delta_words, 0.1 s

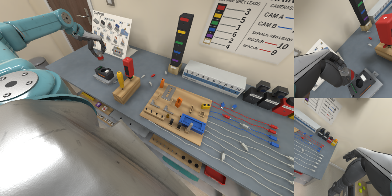R 547 165 -163, 0 100 0, 71 0 71, 96, tips 15 -12 123, 21 106 124, 4 106 125. L -285 369 624, 0 100 0, -60 0 -80, 28, tips 16 -24 124, 21 -67 125, 4 -68 125. Base. Head 45 52. Camera 570, 0 79 61, 100 0 0

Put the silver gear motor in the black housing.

R right 0t500500500 L left 10 down 38 away 4 ccw 3 close 15t501485496i499508498m501505499
